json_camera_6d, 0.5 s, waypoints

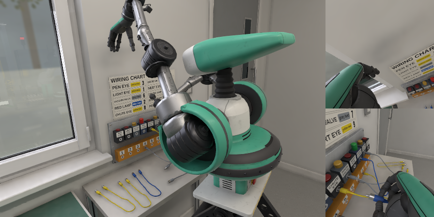R 4 107 1155, -33 73 59, 78 -14 61, 1, tips 17 34 106, 19 57 108, 6 45 62, -10 43 56, -22 41 51. L -179 -277 943, 2 96 29, 79 16 -59, 96, tips 15 12 123, 21 -106 124, 4 -106 125, -13 -107 122, -28 -104 102. Base. Camera 666, -5 -96 -27
{"right": {"position": [0.004, 0.107, 1.155], "rotation": [-0.529, -0.664, 0.528, 0.782, -0.139, 0.608], "gripper": 0.001, "thumb": [0.017, 0.034, 0.106], "index": [0.019, 0.057, 0.108], "middle": [0.006, 0.045, 0.062], "ring": [-0.010, 0.043, 0.056], "little": [-0.022, 0.041, 0.051]}, "left": {"position": [-0.179, -0.277, 0.943], "rotation": [0.613, -0.240, 0.752, 0.790, 0.159, -0.593], "gripper": 0.096, "thumb": [0.015, 0.012, 0.123], "index": [0.021, -0.106, 0.124], "middle": [0.004, -0.106, 0.125], "ring": [-0.013, -0.107, 0.122], "little": [-0.028, -0.104, 0.102]}, "base": [0.000, 0.000, 0.000]}

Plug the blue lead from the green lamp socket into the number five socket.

{"right": {"position": [-0.024, 0.169, 1.164], "rotation": [-0.562, -0.657, 0.503, 0.749, -0.146, 0.646], "gripper": 0.000, "thumb": [0.019, 0.047, 0.099], "index": [0.021, 0.044, 0.100], "middle": [0.006, 0.045, 0.062], "ring": [-0.011, 0.042, 0.056], "little": [-0.021, 0.041, 0.052]}, "left": {"position": [-0.179, -0.277, 0.943], "rotation": [0.613, -0.241, 0.752, 0.789, 0.159, -0.593], "gripper": 0.096, "thumb": [0.015, 0.012, 0.123], "index": [0.021, -0.106, 0.124], "middle": [0.004, -0.106, 0.125], "ring": [-0.013, -0.107, 0.122], "little": [-0.028, -0.104, 0.102]}, "base": [0.000, 0.000, 0.000]}
